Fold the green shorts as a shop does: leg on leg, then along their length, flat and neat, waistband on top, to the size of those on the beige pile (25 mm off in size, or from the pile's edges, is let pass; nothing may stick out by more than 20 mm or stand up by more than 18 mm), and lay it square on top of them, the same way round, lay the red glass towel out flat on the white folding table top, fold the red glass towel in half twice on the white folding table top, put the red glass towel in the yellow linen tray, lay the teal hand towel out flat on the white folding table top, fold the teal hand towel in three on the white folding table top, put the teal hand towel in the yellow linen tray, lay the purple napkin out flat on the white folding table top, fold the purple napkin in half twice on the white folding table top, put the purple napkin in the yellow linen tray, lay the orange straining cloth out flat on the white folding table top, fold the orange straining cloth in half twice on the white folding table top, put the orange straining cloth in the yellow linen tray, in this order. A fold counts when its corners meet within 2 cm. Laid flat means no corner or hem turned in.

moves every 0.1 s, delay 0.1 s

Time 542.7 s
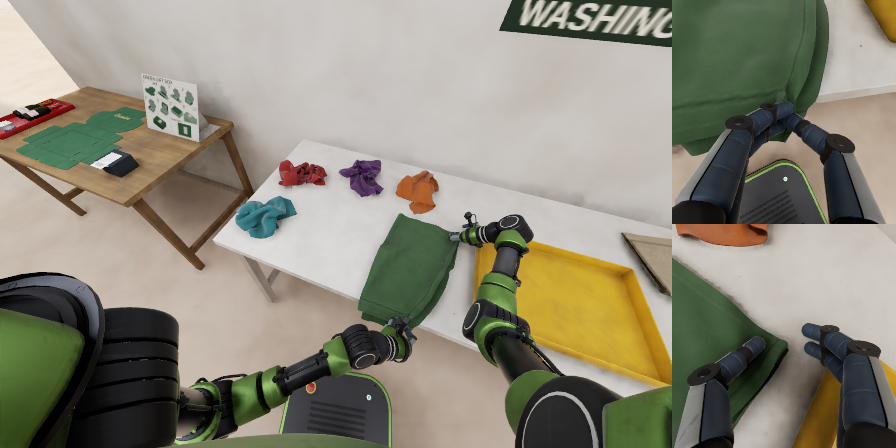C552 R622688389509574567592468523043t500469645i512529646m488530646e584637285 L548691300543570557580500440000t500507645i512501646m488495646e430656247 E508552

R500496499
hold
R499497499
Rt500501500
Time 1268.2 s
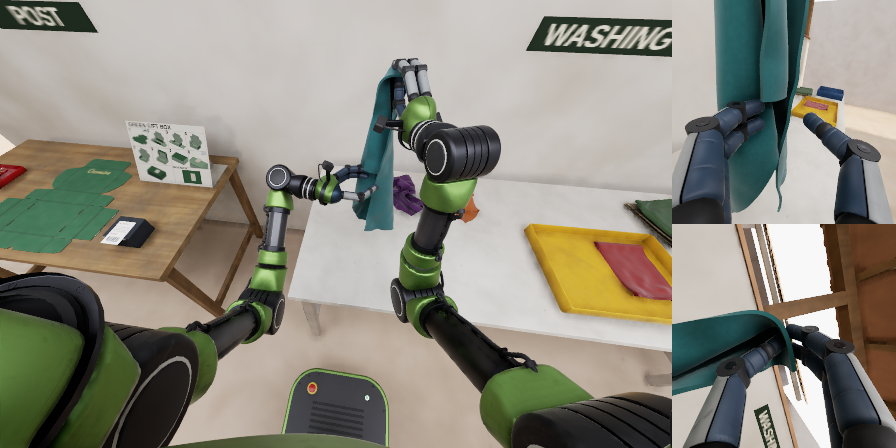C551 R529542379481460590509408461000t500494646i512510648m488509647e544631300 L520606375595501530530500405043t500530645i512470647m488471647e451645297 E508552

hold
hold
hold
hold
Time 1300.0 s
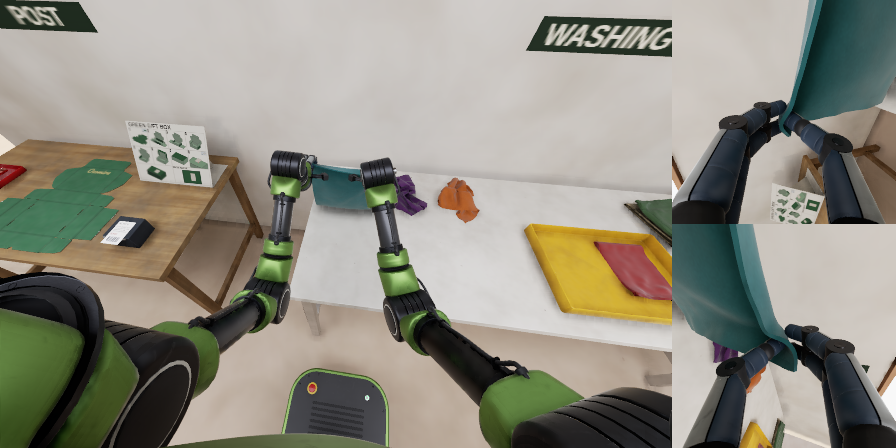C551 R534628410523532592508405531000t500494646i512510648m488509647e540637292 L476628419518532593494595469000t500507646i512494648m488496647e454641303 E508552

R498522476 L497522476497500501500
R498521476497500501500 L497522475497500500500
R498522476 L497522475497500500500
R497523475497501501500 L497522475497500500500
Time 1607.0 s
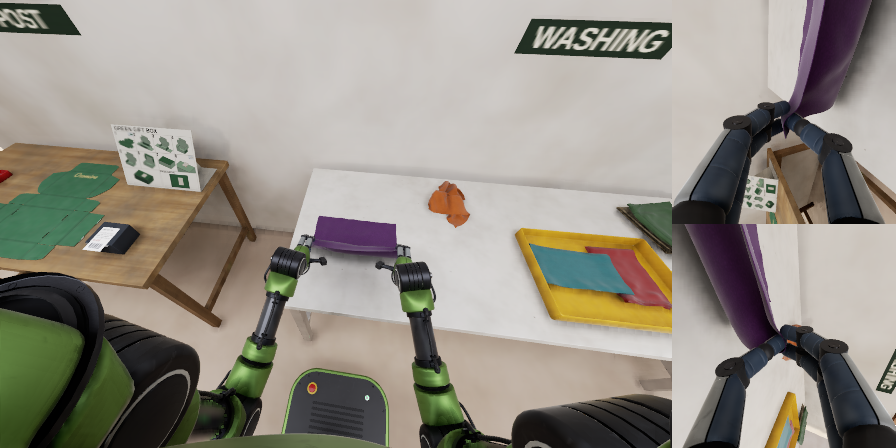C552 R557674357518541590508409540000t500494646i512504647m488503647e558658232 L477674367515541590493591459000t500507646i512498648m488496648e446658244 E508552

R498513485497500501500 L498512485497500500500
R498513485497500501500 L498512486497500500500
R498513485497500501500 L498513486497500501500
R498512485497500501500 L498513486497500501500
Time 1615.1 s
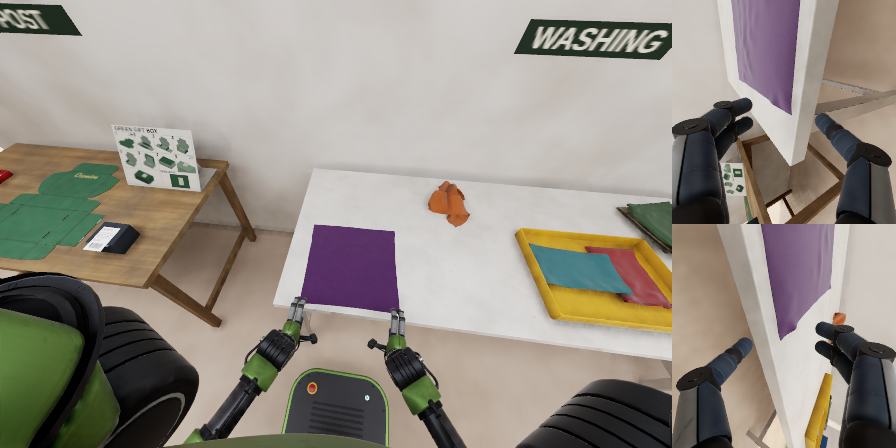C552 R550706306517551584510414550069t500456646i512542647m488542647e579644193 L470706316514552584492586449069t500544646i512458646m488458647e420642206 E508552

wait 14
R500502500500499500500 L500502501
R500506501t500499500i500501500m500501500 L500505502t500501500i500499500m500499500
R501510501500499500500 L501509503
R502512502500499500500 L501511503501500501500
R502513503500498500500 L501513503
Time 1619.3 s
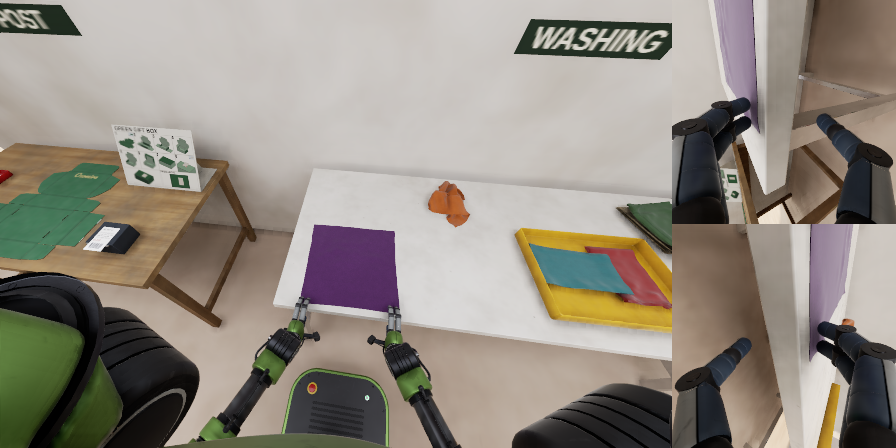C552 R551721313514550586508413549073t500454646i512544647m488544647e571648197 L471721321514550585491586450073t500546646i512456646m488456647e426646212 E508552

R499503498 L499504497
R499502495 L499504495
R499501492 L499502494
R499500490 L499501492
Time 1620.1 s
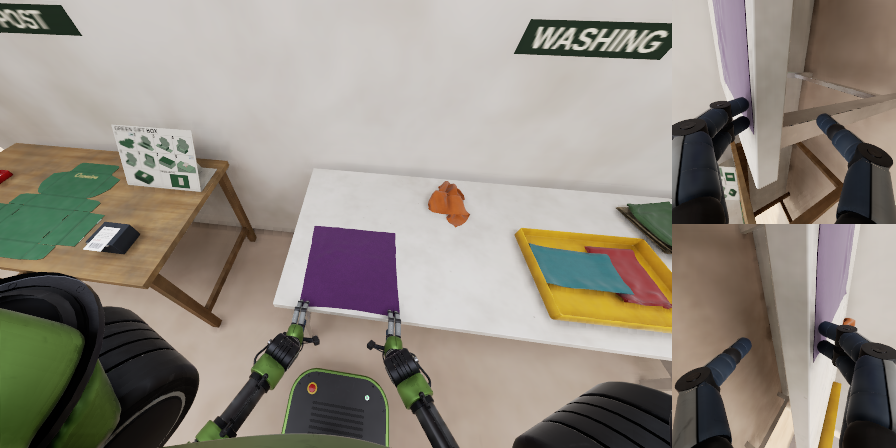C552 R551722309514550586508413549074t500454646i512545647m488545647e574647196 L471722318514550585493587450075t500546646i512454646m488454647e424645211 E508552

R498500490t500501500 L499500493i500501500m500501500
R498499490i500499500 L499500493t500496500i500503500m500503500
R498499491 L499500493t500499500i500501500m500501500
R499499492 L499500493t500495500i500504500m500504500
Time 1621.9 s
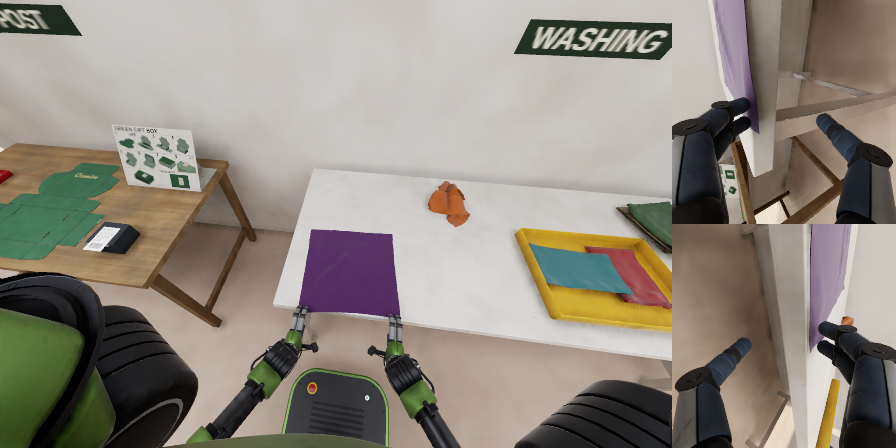C552 R551719305514550586508413549074t500454646i512545647m488545647e578645193 L470722314514550586493587451073t500545646i512455647m488455646e419643210 E508552

R501499503
R502499506 Li500503500
R502499511499500500500
R503501513
R502504511
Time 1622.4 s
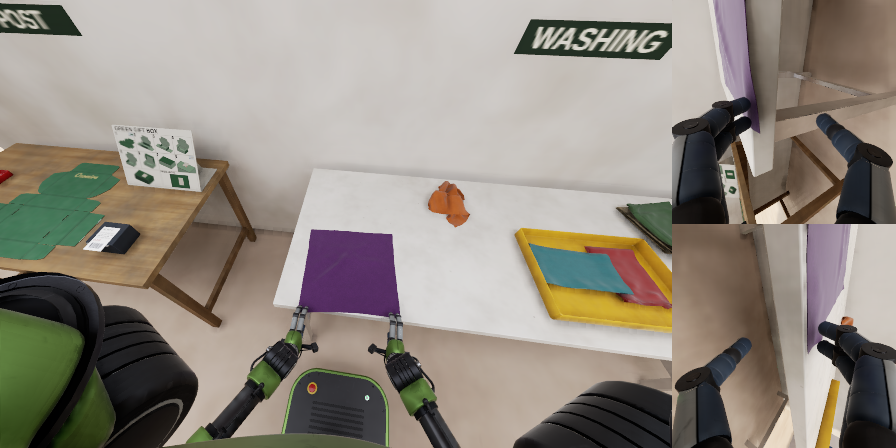C552 R551719307514550586508413549074t500454646i512545647m488545647e576646194 L470722314514550586493587451072t500545646i512456647m488456646e419643210 E508552

R502506507
R501505503 Li500502499
hold
R500501500
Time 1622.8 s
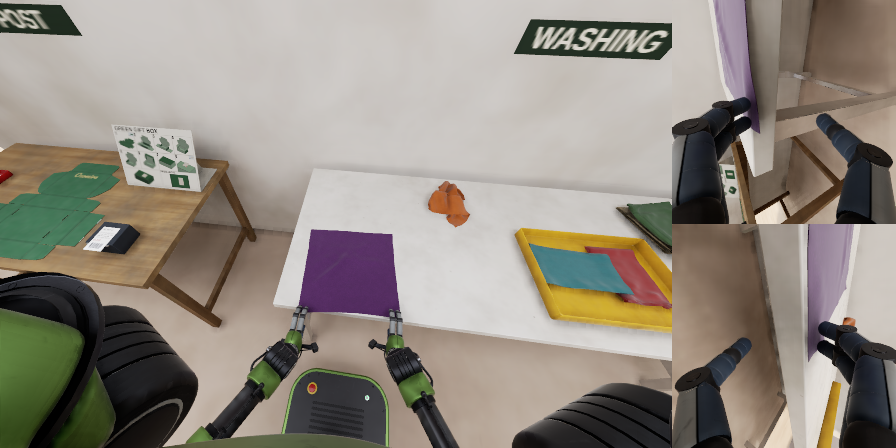C552 R552721310514550585508414550074t500454646i512545647m488545647e572647195 L470722314514550586493587451072t500545646i512456647m488456646e419643210 E508552

Lm500503501
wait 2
R500502500
R500503500 Lm500503500
R499504499501500500500
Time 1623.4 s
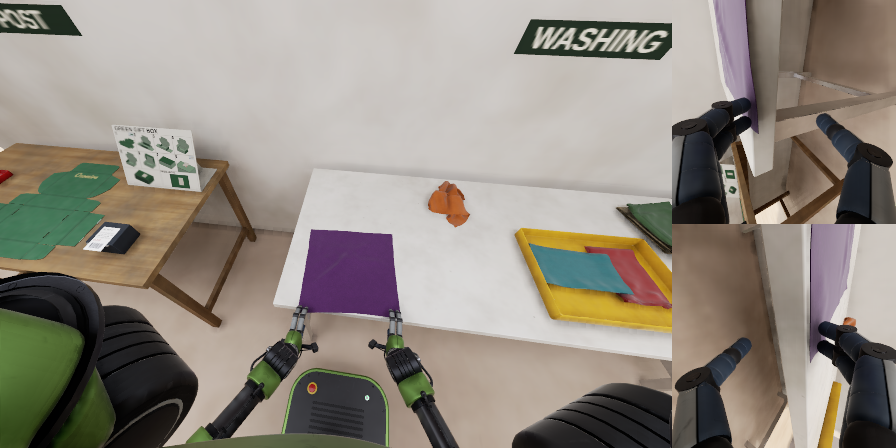C552 R552721310514550585508414550074t500454646i512545647m488545647e572647195 L470722314514550586493587451072t500545646i512456646m488456647e419643210 E508552

R499504497 Li500501501
R499503494
R499502491i500499500m500499500
R499501490i500498500m500498500 Lm500503499
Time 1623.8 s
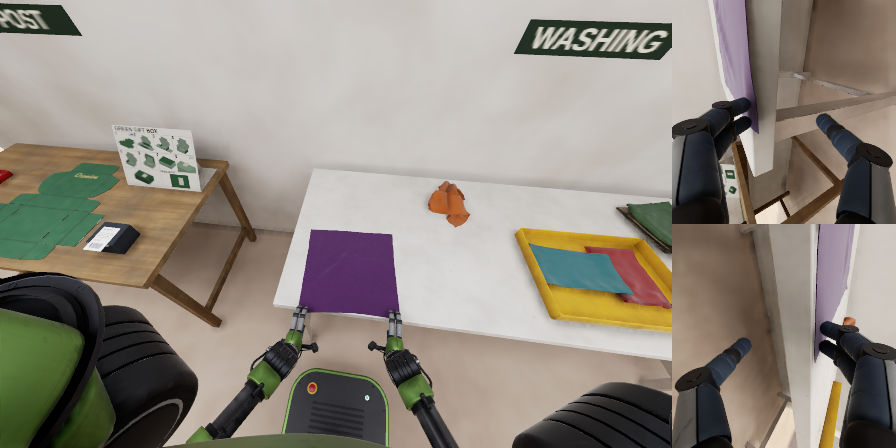C552 R551722309514549586508413549076t500454646i512547647m488547647e573647195 L470722314514550586493587451072t500545646i512456647m488456647e419643210 E508552

R499501490i500497500m500497500
R499500490t500504500
R499500490t500501500
R499500492t500505500i500496500m500496500 Li500501500
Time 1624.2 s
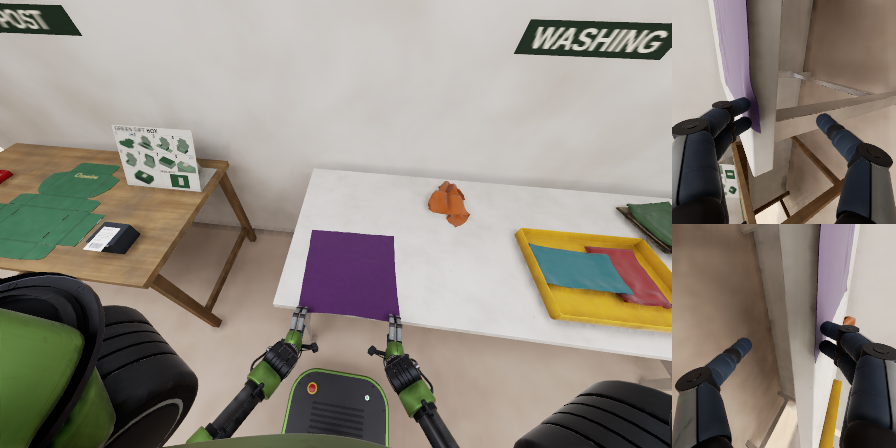C552 R551722305514549586508413549074t500456646i512547647m488547647e577646194 L470722314514550586493587451072t500545646i512456647m488456646e419643210 E508552

R500500494t500498500i500497500m500497500
R500500497t500498500
Ri500496500m500496500
Rt500499500i500496500 Lm500502501
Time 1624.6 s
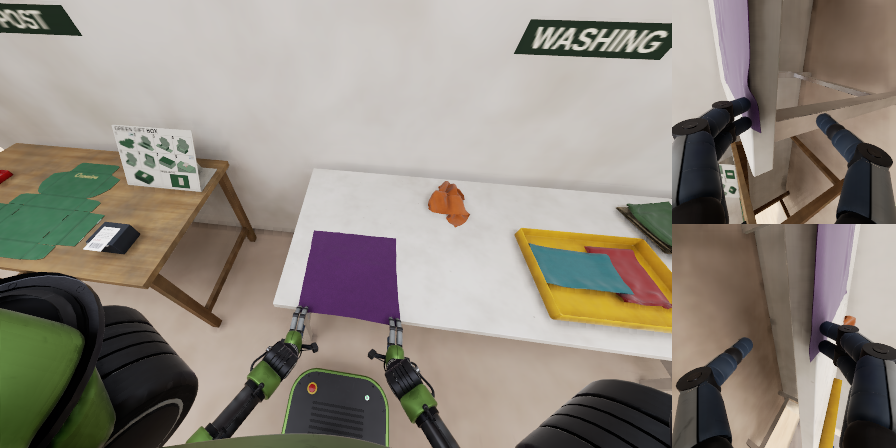C552 R551722303514550586508413549074t500455646i512547646m488546646e579645193 L470722314514550586493587451072t500545646i512456647m488456646e419643210 E508552

Ri500496500m500496500
Ri500496500 Li500501499
R500501500i500495500
Rt500503500i500494500m500495500 Lt500497500i500504500m500504500
R500500501501501500500i500497500m500497500 L501500502501500500500t500496500i500503500m500503500
R500499503504500500500t500507499i500494500m500494500 L501498503504500500500t500497500i500504501
R500497505507500499500t500505500 L502497505507500499500t500495500i500505500m500505500
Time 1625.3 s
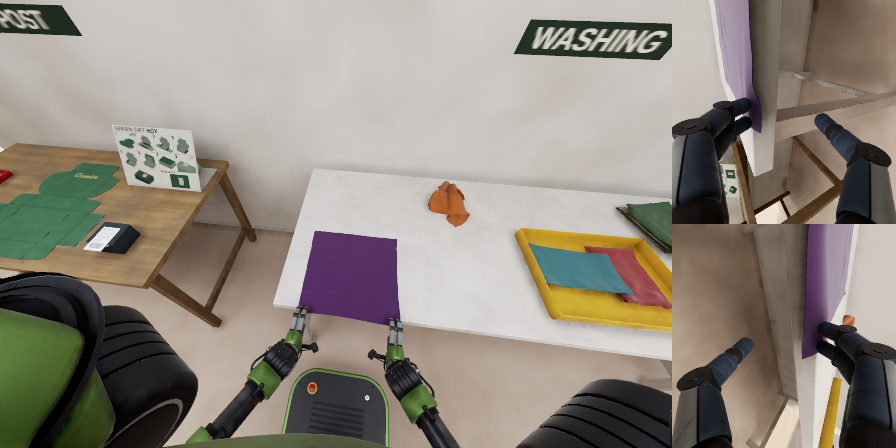C552 R551722303514549586508413548070t500457646i512544646m488543646e579644193 L470722314514549586493587452069t500543646i512458646m488457647e419643210 E508552

R500496506509500498500t500508500i500491500m500491500 L502496506509500499500t500491500i500509500m500509500
R500494506508500498500t500511500i500488500m500488500 L502495506509500499500t500488500i500512500m500512500
R500493506506500499500t500512500i500488500m500488500 L501494505507500499500t500488500i500512500m500512500
R501492505t500512500i500488500m500488500 L500492504t500488500i500512500m500512500
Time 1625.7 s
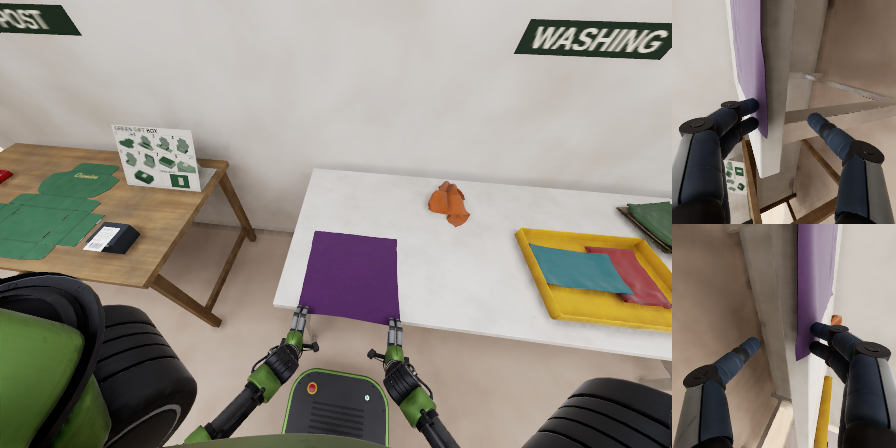C552 R551720305515540590507408539050t500467645i512535646m488534647e582644194 L471720316514540591494592461050t500533646i512466647m488466647e416643211 E508552

R501492504t500512500i500488500m500488500 L500491503501500500500t500488500i500512500m500513500
R501491503498501500500t500511500i500488500m500488500 L500490503498500501500t500489500i500512500m500513500
R500490502496501501500t500507500i500488500m500488500 L500490502495500501500t500497499i500502499m500502499
R500490502493500501500t500505500i500488500m500488500 L500490502493500501500t500493497i500506498m500506498
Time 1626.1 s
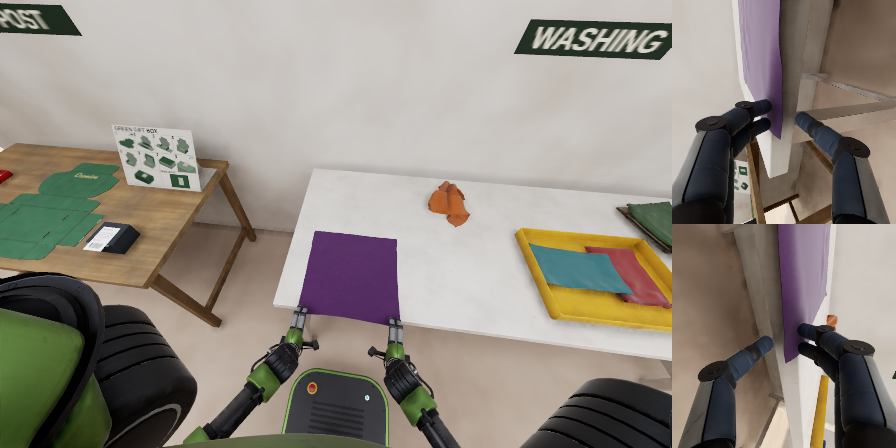C552 R551717306515539591507408539024t500481645i512522647m488521647e581644194 L471717317514539591493592461023t500520646i512480647m488480647e416642211 E508552

R500490502492500502500t500505500i500495500m500495500 L501490502491500501500t500495500i500505500m500506500
R500491502492500502500t500505500i500495500m500494500 L501491502492500501500t500497501i500503501m500504501
R500493502493500501500t500505500i500495500m500494500 L501493502493501501500t500498502i500503501m500503501
Rt500505500 Lt500496500i500504500m500505500
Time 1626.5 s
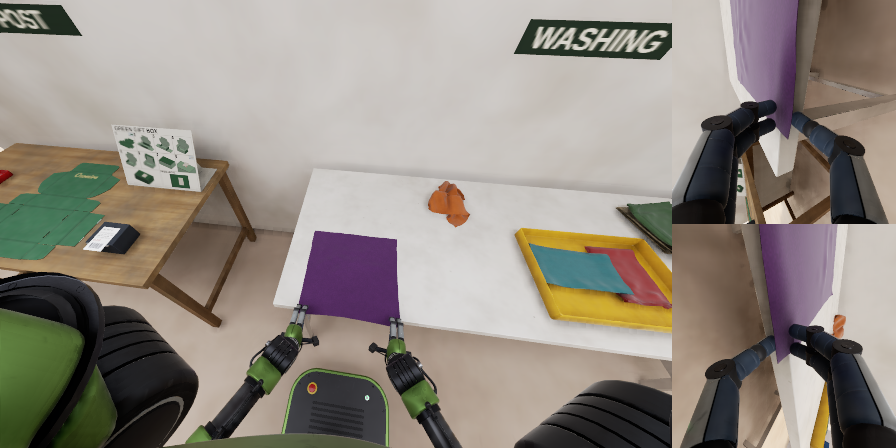C552 R551714307515548587509412547010t500486645i512513647m488512647e578644192 L471714317514548587492588453015t500516645i512483647m488484647e420643209 E508552

Rt500505500i500495500m500494500 L501498501t500495500i500505500m500506500
Rt500505500i500494500m500494500 Lt500494500i500505500m500506500
Rt500505500m500494500 Lt500495500i500505500m500506500
Rt500505500i500494500m500494500 Lt500495500i500505500m500506500
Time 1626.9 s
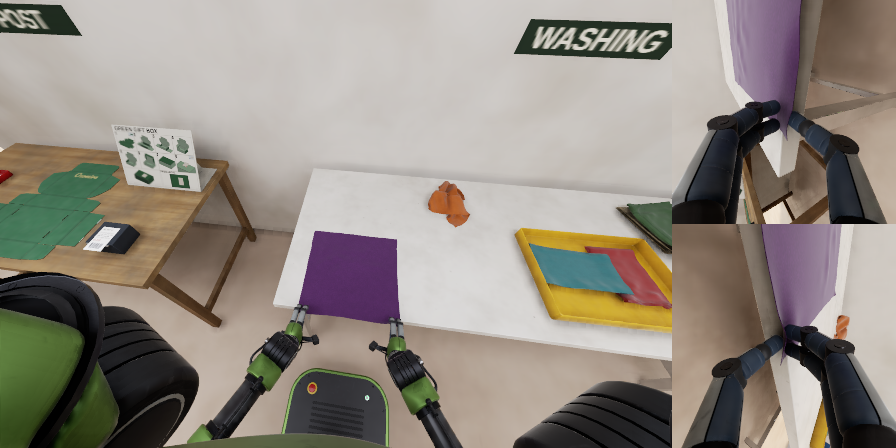C552 R551713307515550585509413549000t500491646i512508647m488507647e576645192 L471713317514550585492586450005t500511646i512488647m488489647e421643209 E508552

Rt500506500i500494500m500494499 Lt500495500i500505500m500506500
Rt500503499i500497499m500496498 Lt500495500i500505500m500506500
Rt500509496i500493497m500491496 Lt500495500i500505500m500506500
Rt500515493i500489495m500486494 Lt500494500i500506500m500506499
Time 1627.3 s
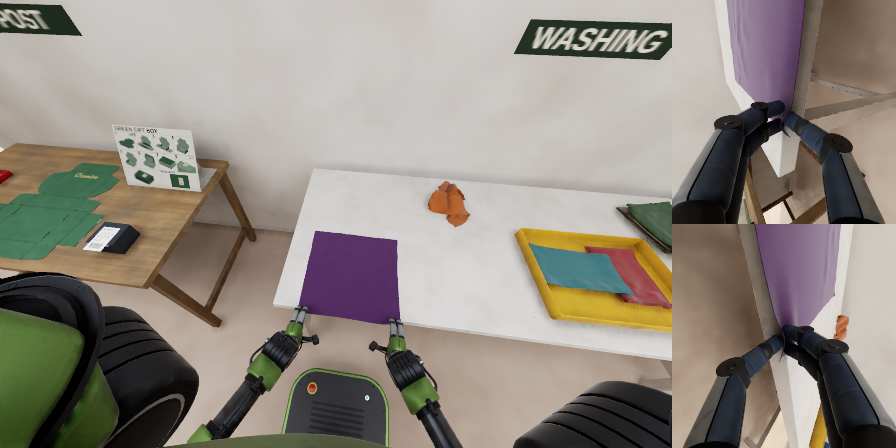C552 R551713307515550585508413549000t500492647i512506648m488505648e576645192 L471713317514550585492586450000t500507647i512493647m488494648e421643209 E508552

Rt500518491i500486493m500484493 Lt500498499i500507499
Ri500487494 Lt500493497i500505498m500507497
Lt500488494i500510496m500512495
R500501500 Lt500483492i500513494m500515493
Lt500482491i500513494
Lm500515493
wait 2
R500497500 L499498501
R501493501 L499494501
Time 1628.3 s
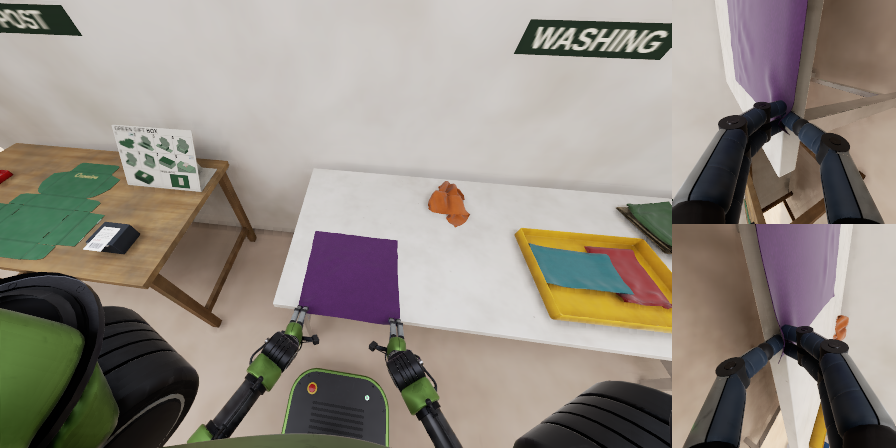C552 R551713307515550586508413549000t500492647i512504647m488505648e577645192 L471713318514550585492587451000t500505647i512494648m488495648e421643209 E508552

R501488502 L499488502500499500500
R502484503499499501500t500516492 L499484503
R502482504 L500482505
R502482505 L500482506
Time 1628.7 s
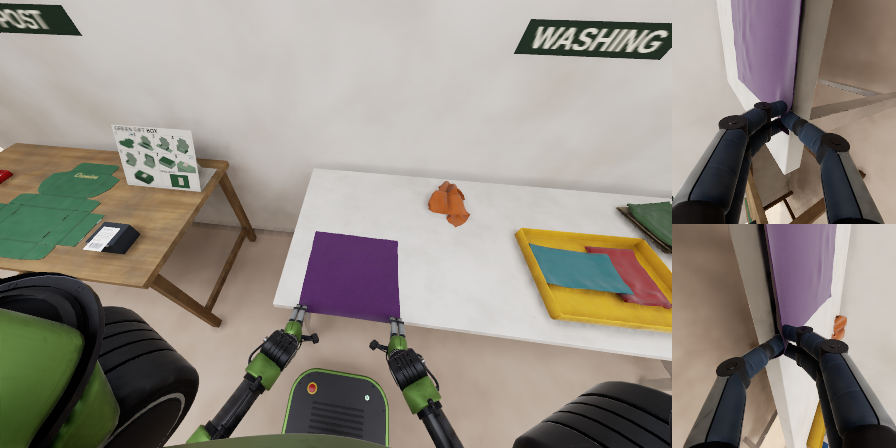C552 R551710308514550585508413549000t500495646i512504647m488503647e576644191 L471710318514550585492586450000t500505647i512495648m488495648e421643208 E508552

R501482507 L501482508
R502483510 L501483510
R502484512 L501484512
R502485514 L502485513
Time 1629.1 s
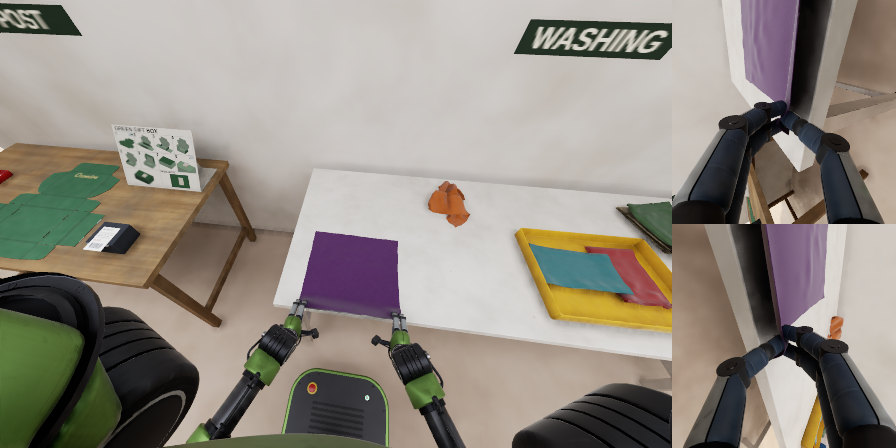C552 R552704310513551585509414550000t500495646i512504647m488502647e573645191 L471704320514550585492586450000t500505647i512495647m488495648e423643208 E508552

R502486514 L502486514
R502487514 L502487515
R502487515 L501487515
R502487515 L501487514
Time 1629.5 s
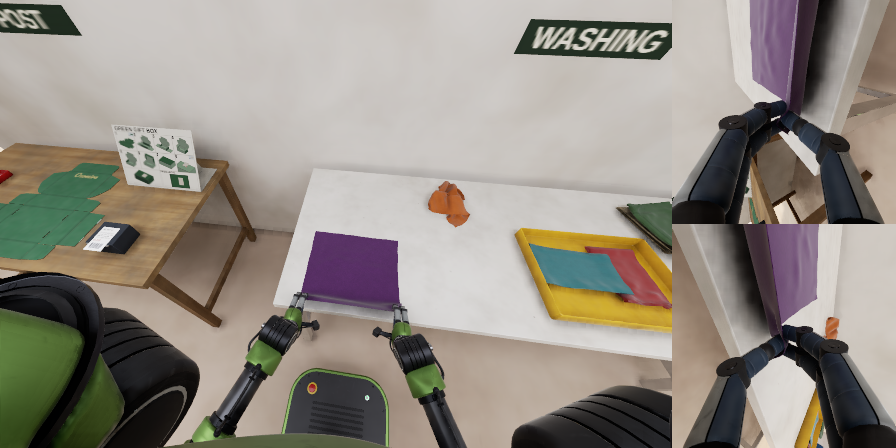C552 R553698315513551585509414550000t500495646i512504647m488502647e570647193 L472698325514550585492586450000t500505647i512495647m488495648e427645210 E508552

R501486514 L501487514
R501486514 L502486514
R501486514 L502486514
R502486514 L502486514
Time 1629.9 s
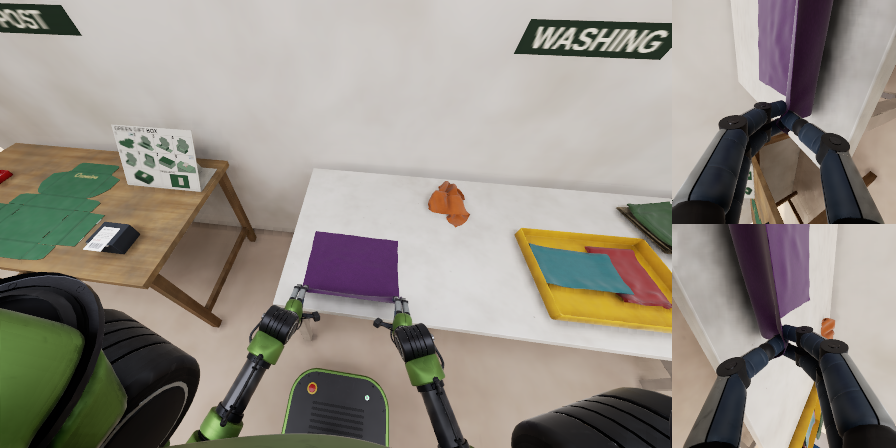C552 R553694320513551585509414550000t500495646i512504647m488502647e567649197 L472694330514550585492587451000t500505647i512495647m488495648e430648213 E508552

R502486514 L502486514
R502486514 L502486514
R502486514 L501486514
R502487514 L501486514
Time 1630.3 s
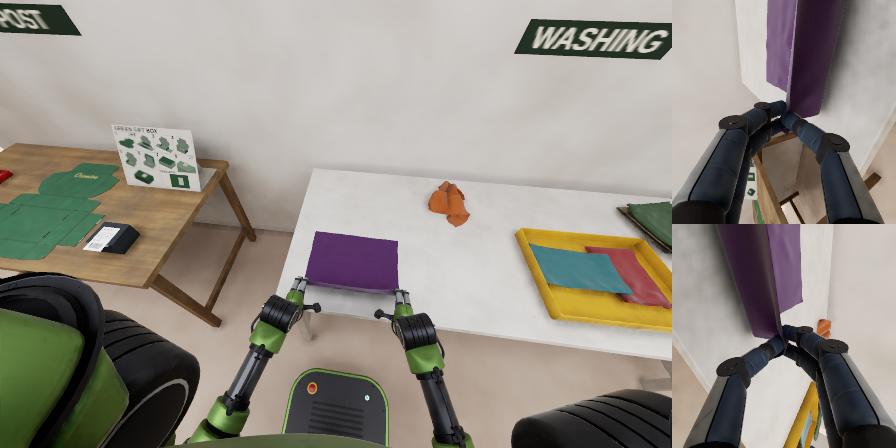C552 R554689325513551585509414550000t500495646i512504647m488502647e565651202 L473689335514550585492586450000t500505647i512495647m488495648e433650216 E508552

R502487515 L501486514
R502488515 L501487514
R502487515 L501487515
R502487515 L502487515
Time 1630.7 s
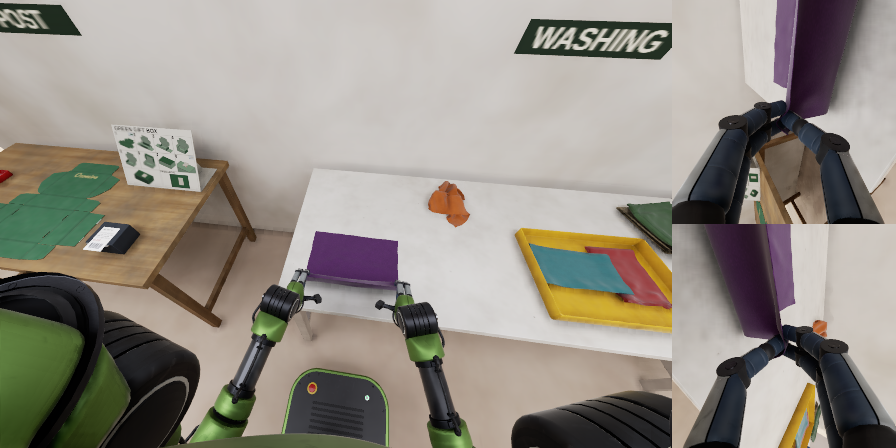C552 R554684330513551585509414550000t500495646i512504647m488502647e563653207 L473684340514550585492586450000t500505647i512495647m488495648e436652221 E508552

R503487515 L502487515
R503488515 L502487515
R503488515 L502488515
R502487515 L502488515
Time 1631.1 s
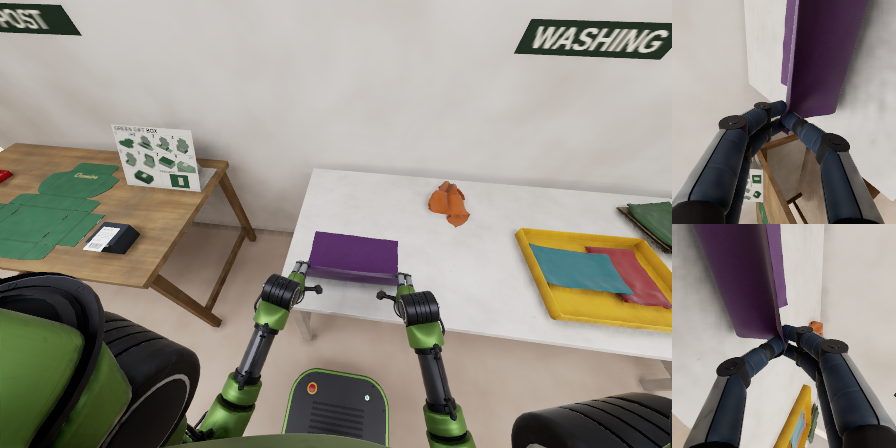C552 R555680335513551585509414550000t500495646i512504647m488502647e561655213 L474680345514550585492586450000t500505646i512495647m488495648e439654227 E508552

R502487514 L502488515
R502488515 L502488515
R502489515 L501489515
R502490516 L501490516
